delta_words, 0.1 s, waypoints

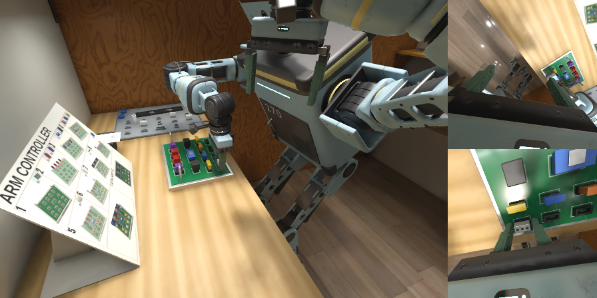R -14 450 614, -1 100 0, -32 0 95, 39. L 105 133 405, 0 100 0, -85 0 53, 110. Base. Camera 1293, 0 54 84, 100 0 0

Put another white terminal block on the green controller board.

R up 25 tipaway 0 L away 1 B500500500
